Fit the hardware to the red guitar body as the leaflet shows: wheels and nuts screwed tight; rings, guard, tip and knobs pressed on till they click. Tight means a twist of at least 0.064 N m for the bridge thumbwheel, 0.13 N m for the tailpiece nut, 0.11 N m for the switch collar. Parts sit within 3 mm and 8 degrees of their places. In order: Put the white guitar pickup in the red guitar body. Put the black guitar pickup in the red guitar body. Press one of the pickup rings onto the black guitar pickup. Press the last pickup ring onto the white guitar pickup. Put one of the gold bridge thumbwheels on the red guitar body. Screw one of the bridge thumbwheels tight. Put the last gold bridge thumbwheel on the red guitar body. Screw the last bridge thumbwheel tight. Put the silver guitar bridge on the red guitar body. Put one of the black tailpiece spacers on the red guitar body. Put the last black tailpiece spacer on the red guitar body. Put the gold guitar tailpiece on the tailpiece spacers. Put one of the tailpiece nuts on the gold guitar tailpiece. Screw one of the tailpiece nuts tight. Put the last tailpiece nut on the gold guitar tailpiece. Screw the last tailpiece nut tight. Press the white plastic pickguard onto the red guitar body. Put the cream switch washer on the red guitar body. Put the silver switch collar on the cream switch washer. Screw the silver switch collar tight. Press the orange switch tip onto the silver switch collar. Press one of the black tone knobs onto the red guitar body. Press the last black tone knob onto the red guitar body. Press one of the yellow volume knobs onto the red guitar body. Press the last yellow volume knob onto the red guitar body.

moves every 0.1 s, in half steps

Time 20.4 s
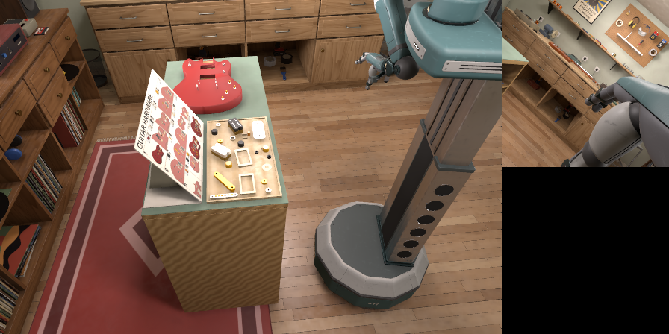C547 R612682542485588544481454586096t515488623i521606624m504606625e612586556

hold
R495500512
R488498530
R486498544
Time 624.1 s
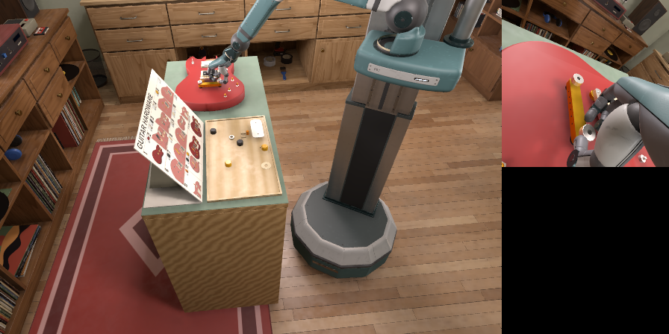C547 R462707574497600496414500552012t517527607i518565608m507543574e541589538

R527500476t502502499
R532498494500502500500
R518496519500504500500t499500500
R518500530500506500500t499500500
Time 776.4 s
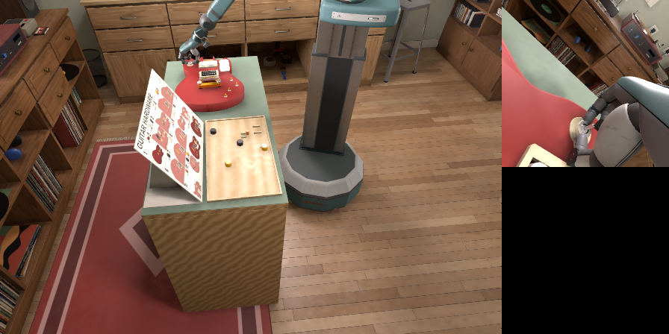C547 R424712626500600504400500506008t517529606i518561608m507543574e518600619

R501500501465548506500t502511496i502491495m500500497
R501500501466548510500i502489495m500500497
R500500500467546513500t501511495m500500497
R500502500467546515500t502511495i502488494m500500497
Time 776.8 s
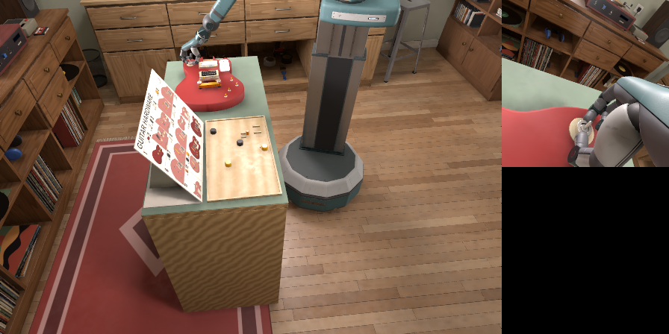C547 R425712626492598481408500539007t517531606i518562608m507543569e518599620

R500502500465544520500m500500497
R500502500466542523500
R499502499468536522500m500500497
R497502497479524516500
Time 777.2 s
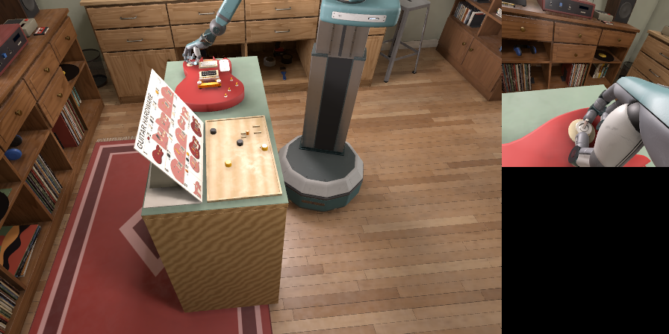C547 R424712625470588464423500564007t516531606i518562608m507543566e519598620

R497502497490510507500
Rm500501498
hold
Rt502509496i502489494
Rt501504498i501495498m500500501
Rt500499500i500501500m500499501
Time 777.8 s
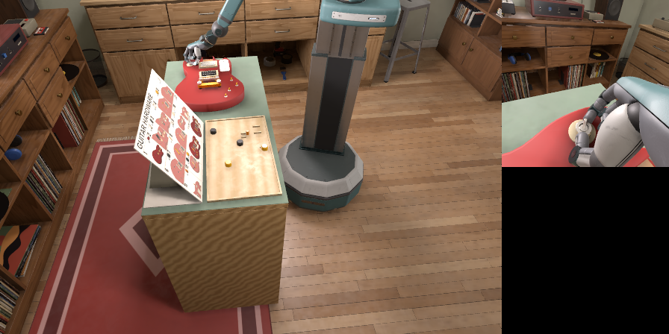C547 R424712625466586462426501568007t516531606i518562608m507544563e519598620

Rt500497501i500503500
Rt499494501i499505500
hold
hold
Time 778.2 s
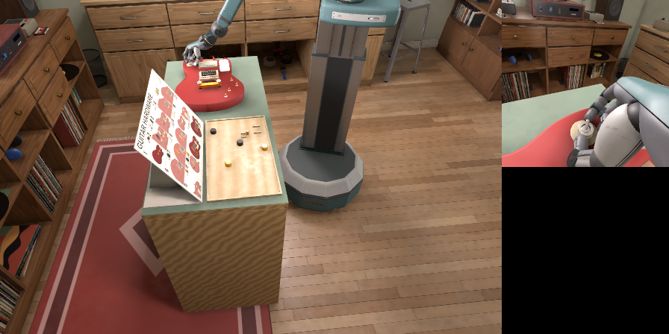C547 R424712625466586462426500567013t516527606i517566608m507543564e519599620

Rt500498500
Ri500501500
Rt500498500
Rt499498500
R499500499514484491500
R497500500532464478500i500501500
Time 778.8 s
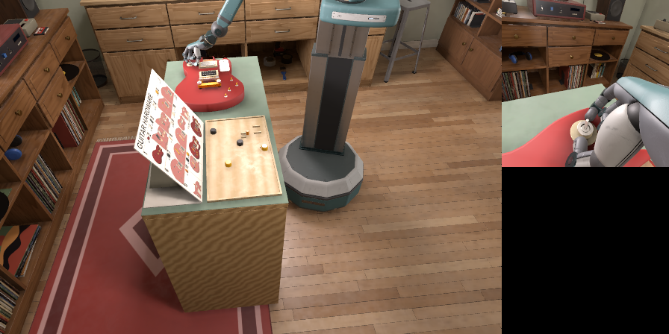C547 R424712625469588463424500565016t516525606i517567608m507543564e519599620

R497498500543450471500
R499498499546442474500t501501501m500500505
R500498500547436481500t500501500i500498499m500500510
R501500499548434487500t500503499i501495498m500500506
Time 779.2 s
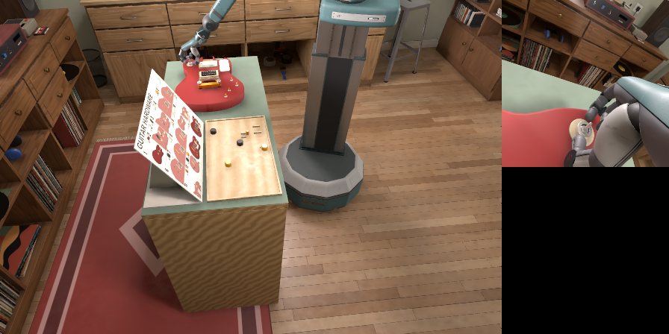C547 R424712626495599487405500530014t518526606i517568608m507543569e518599619

R501502499544440491500t499500500i499500500m499501505
R500502497537450496500i500502501
R499502499523468499500t498498501m500500502
R499500499i500501500
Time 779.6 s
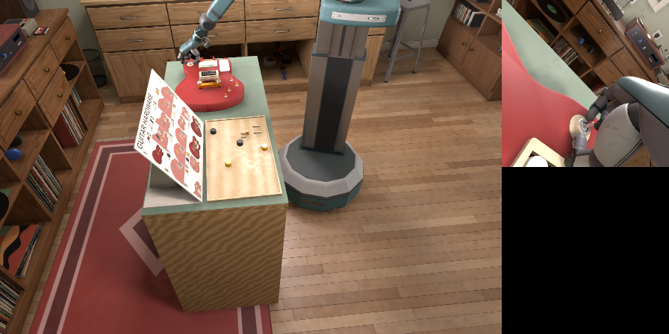C547 R425712627500599512400501496014t518527606i517567608m506544574e518600618

hold
R500500497500500503500
hold
hold
